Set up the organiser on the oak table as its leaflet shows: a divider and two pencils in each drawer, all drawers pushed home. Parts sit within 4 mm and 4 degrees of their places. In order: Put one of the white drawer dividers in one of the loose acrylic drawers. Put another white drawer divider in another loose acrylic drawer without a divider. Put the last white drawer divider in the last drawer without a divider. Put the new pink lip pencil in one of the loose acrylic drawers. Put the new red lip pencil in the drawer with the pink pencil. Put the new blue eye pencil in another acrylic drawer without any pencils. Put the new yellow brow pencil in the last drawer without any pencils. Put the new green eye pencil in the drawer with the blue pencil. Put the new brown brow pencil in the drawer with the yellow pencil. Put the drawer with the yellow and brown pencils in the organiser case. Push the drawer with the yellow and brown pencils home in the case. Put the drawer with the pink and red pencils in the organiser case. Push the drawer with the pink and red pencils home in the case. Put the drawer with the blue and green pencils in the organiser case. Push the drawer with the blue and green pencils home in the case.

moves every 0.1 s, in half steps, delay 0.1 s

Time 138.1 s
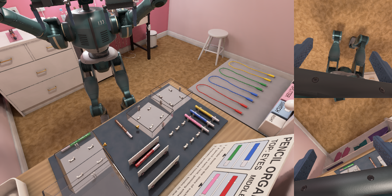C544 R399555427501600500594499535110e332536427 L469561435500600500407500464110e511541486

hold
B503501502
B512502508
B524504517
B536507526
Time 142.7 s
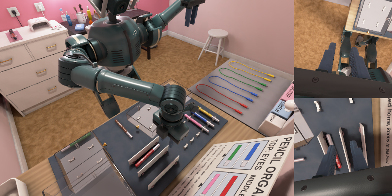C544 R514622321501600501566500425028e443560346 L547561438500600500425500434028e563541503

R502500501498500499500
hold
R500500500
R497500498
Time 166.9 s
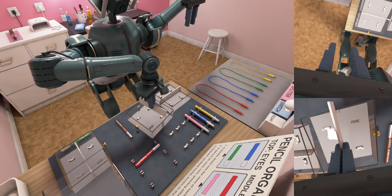C544 R501621364505600495434500425002e427557342 L547561438500600500425500434028e563541503

hold
R494514506
R489526510
R489528510
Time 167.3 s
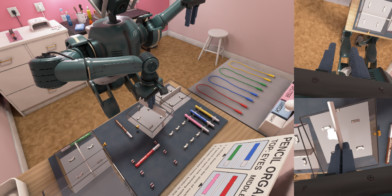C544 R500623365505600495435500424002e427558342 L547561438500600500425500434028e563541503

R491522506
R494518506
R494514506
R495514504
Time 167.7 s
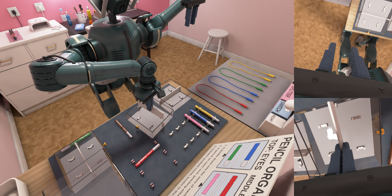C544 R499627366505600495434500424002e427560341 L547561438500600500425500434028e563541503

R496514502502500501500
R500514500502500504500
R500512500504500505500
R500512500504500505500
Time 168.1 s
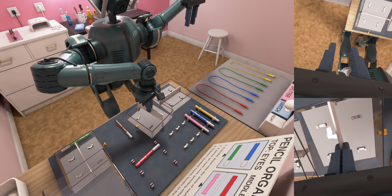C544 R499630367504600496434500424002e427561341 L547561438500600500425500434028e563541503

R501514498504500505500
R501518498
R501520498502500501500
R500522500
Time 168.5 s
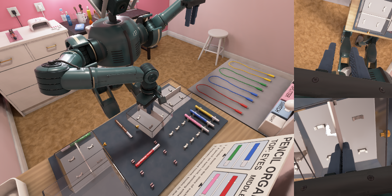C544 R499633366501600499435500424002e429563341 L547561438500600500425500434028e563541503

R500524500
R500524500
R500522500
R500514500
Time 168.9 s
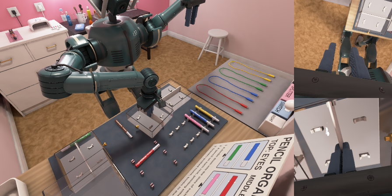C544 R499639366501600499434500424002e430566340 L547561438500600500425500434028e563541503

R500504500
hold
hold
R500500500
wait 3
R500500500500500500526
R500502500
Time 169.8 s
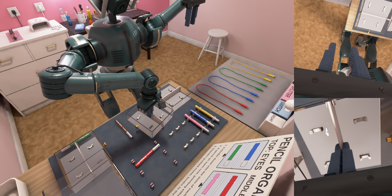C544 R499639366501600499434500424002e430566340 L547561438500600500425500434028e563541503

hold
hold
hold
hold
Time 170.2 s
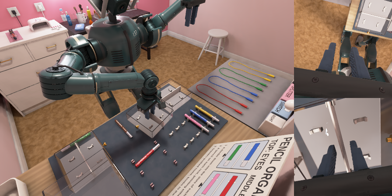C544 R499640366501600499434500424028e430566340 L547561438500600500425500434028e563541503

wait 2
R500492500
R500476500
R500456500
R503434499497502498500
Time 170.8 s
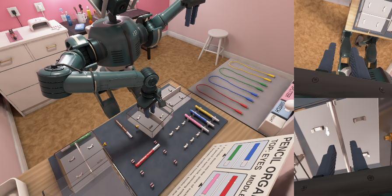C544 R499636366501600499435500424028e430565340 L547561438500600500425500434028e563541503

R519430493494504494500
R550448484493506493500
R580472474493506493500
R599488470491506492500
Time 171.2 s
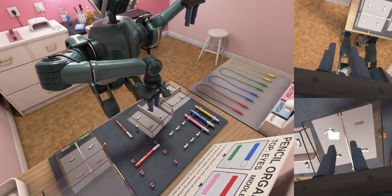C544 R506624364505600495432500427028e431560342 L547561438500600500425500434028e563541503

R607496465492506490500
R609498465492506490500e577504532
R609498465490506489500
R608498466489506491500
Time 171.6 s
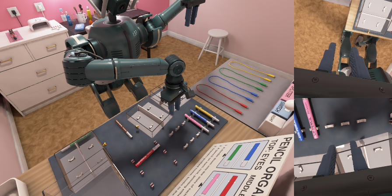C544 R528622357511599489429500430028e447560348 L547561438500600500425500434028e563541503

R606498467491506492500
R599496470492506490500
R582498474492504490500
R557498481493502493500
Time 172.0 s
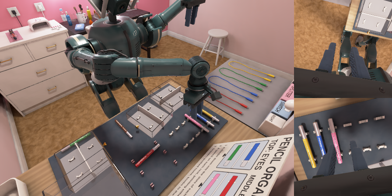C544 R550621351516597483426500433028e464565358 L547561438500600500425500434028e563541503

R532500490496502495500
R513500494
R504500498
hold
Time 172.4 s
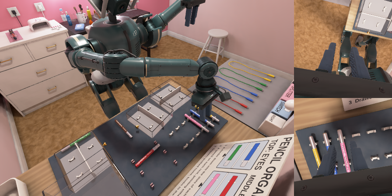C544 R555621349518597481425501434028e471567364 L547561438500600500425500434028e563541503

hold
R495518508
R490538520
R484560530
R482570533
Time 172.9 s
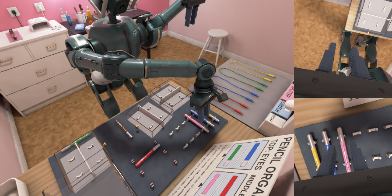C544 R555625351518596480425501434028e470568362 L547561438500600500425500434028e563541503

R487568525
R495554511
R499540502
R500528500
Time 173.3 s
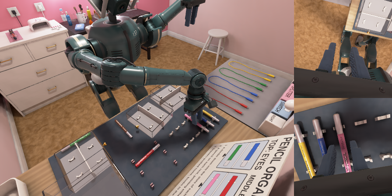C544 R552639356518596480425501434028e468573360 L547561438500600500425500434028e563541503

R500514500
hold
R500500500
hold
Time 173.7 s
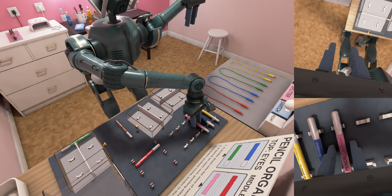C544 R552642356518596480425501434028e469575360 L547561438500600500425500434028e563541503

R500500500500500500472
R500500500
hold
hold
hold
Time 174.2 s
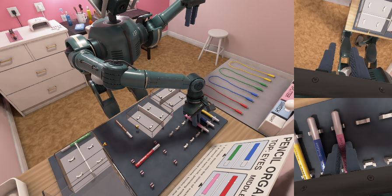C544 R552642356518596480425501434012e469575360 L547561438500600500425500434028e563541503

hold
R500498500
R500484500
R500468500500496500500
R500448500500482500500
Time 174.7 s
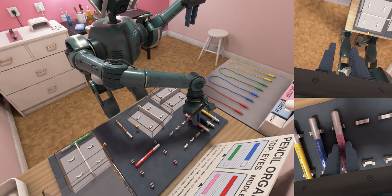C544 R552640356518596480425501434011e469574360 L547561438500600500425500434028e563541503

R500436504499464502500
R491434525500448500500
R478444547500438500500
R464466572500432500500
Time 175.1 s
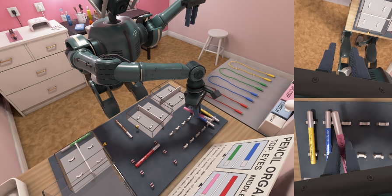C544 R551627359523596486448500414011e465568357 L547561438500600500425500434028e563541503

R456486590502432501500
R450496599502432501500
R447498599500434500500e473488486
R446498601500434500500
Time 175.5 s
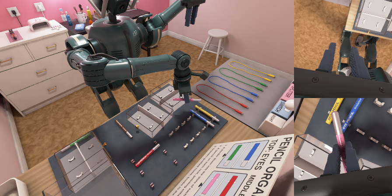C544 R541624378527596499496499400011e457565352 L547561438500600500425500434028e563541503

R446498601501434503500
R450500596501436503500
R452500588502442501500
R461500574502452501500
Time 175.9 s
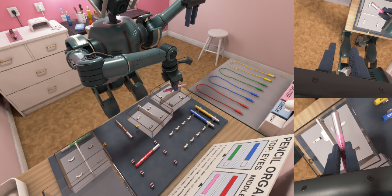C544 R530624399525596510543498410011e455564351 L547561438500600500425500434028e563541503

R468500558502460501500
R478500538500474500500
R487500525500484500500
R495500511
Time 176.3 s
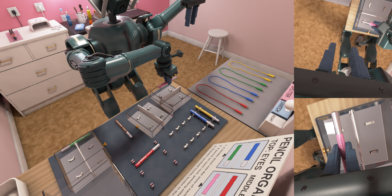C544 R524623410521596516564499423011e456565351 L547561438500600500425500434028e563541503

R498500503
hold
R500500500500500500500
R499502497
R494518494
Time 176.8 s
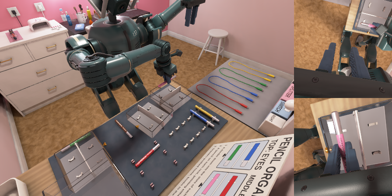C544 R523623411521596517566499425011e456565352 L547561438500600500425500434028e563541503

R489538491
R489558491
R493566493
R498558496
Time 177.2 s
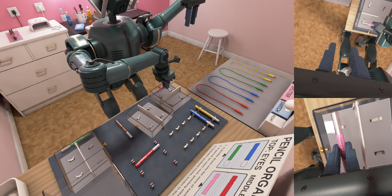C544 R521633409521596517566499425011e455569350 L547561438500600500425500434028e563541503

R499544497
R500532500e503510499
R500524500e505502503
R500512500e503502502
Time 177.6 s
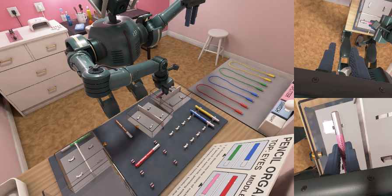C544 R521642409521596517566499425011e456574349 L547561438500600500425500434028e563541503

hold
hold
R500502500500500500517
hold
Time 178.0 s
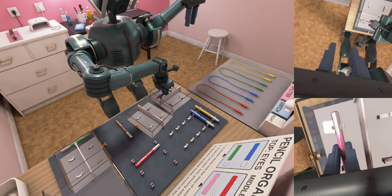C544 R521643409521596517566499425011e456574349 L547561438500600500425500434028e563541503

R500500500
hold
hold
R500500500
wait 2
R500490500
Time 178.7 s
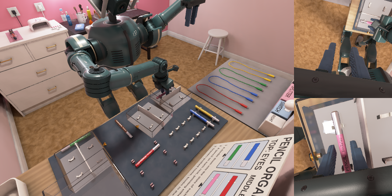C544 R521643409521596517566499425028e456574349 L547561438500600500425500434028e563541503

R500472500
R500446500499500502500
R498422499
R496418483498500503500
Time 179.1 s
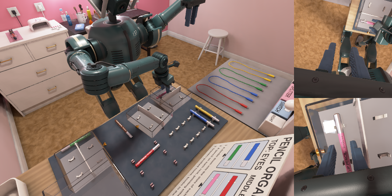C544 R521634409520597516566499425028e456571350 L547561438500600500425500434028e563541503

R491438457494498506500
R486464428493498507500
R482486404495498508500
R481496391496498507500
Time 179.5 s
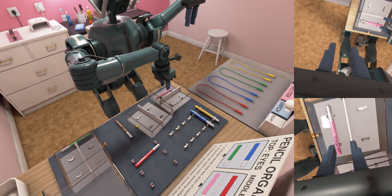C544 R519623398516598513567499425028e450565348 L547561438500600500425500434028e563541503

R480500388493498507500
R480500388493500507500
R480500388493500507500
R480498388493498507500e462500488
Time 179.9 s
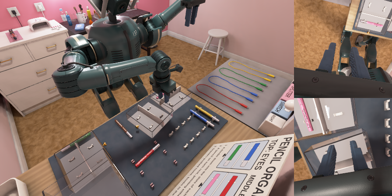C544 R515622373511599509567499426028e439567343 L547561438500600500425500434028e563541503

R480498388493498507500e472498492
R480498388493498507500e478502493
R480498388493498507500e482502496
R482498392493498507500
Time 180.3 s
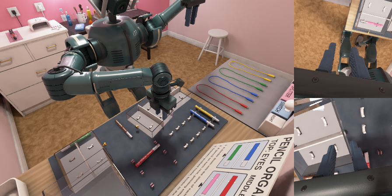C544 R510622349505600505569500427028e433567340 L547561438500600500425500434028e563541503

R483498400492500505500
R486500421495500504500
R491498447496500502500
R496498472496500502500
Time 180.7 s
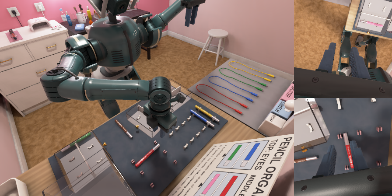C544 R507622330502600501569500428028e431568340 L547561438500600500425500434028e563541503

hold
hold
hold
R493512493
R481526486
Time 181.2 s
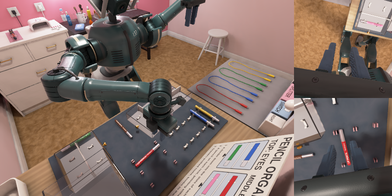C544 R506622328501600500569499428028e432568340 L547561438500600500425500434028e563541503

R465546473
R456558465
R459562467
R472558478
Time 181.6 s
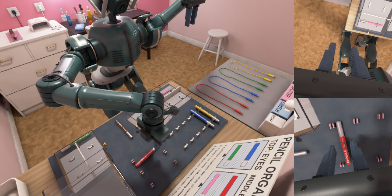C544 R500630322501600500569499427028e426573338 L547561438500600500425500434028e563541503

R486550489
R495540497
R500530500
R500522500
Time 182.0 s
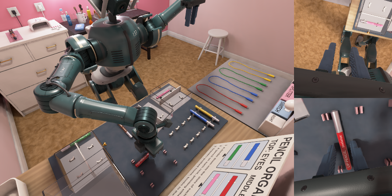C544 R496641319501600500569499428028e423578337 L547561438500600500425500434028e563541503

R500512500
hold
hold
R500498500500500500472
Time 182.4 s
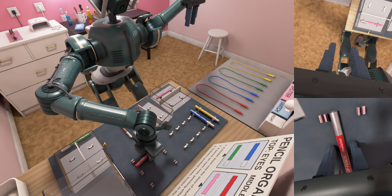C544 R496644319501600500569499427028e423579337 L547561438500600500425500434028e563541503

hold
hold
hold
hold
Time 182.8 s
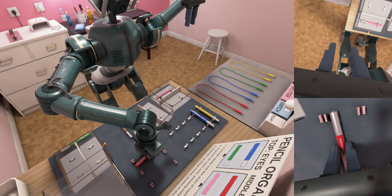C544 R496644319501600500569499427011e423579337 L547561438500600500425500434028e563541503

hold
R500498500
R500486500
R500468500
R502442501
R504424505e501460506
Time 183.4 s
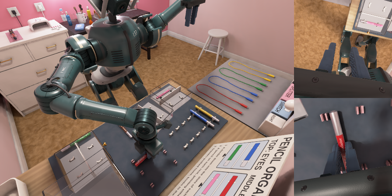C544 R496641319501600499569499427011e423578337 L547561438500600500425500434028e563541503

R513426525
R526442549
R539466574502502501500
R548486586
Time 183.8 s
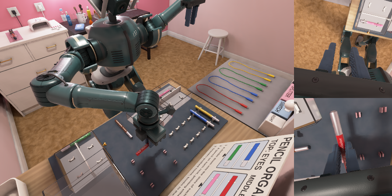C544 R499626325501600500569499427011e424570338 L547561438500600500425500434028e563541503

R551496593500502500500
R551498596
R549498595
R551498593
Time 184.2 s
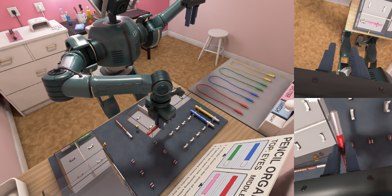C544 R509624344501600500568499426011e434568341 L547561438500600500425500434028e563541503

R551498593500502500500e560486525
R552498594
R553498592
R552498591
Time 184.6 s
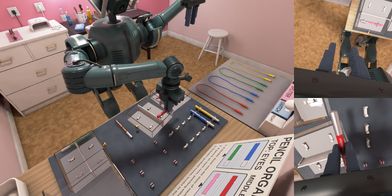C544 R520624364501600499567499426011e447566346 L547561438500600500425500434028e563541503

R551498593
R551498593501502498500
R546498585
R542498573
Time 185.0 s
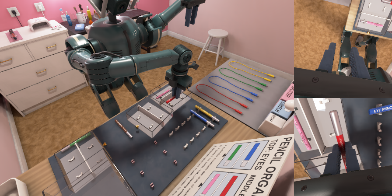C544 R531623385501600500567499425011e462565356 L547561438500600500425500434028e563541503

R530498554
R517498534500500500500
R508500514
R502500504
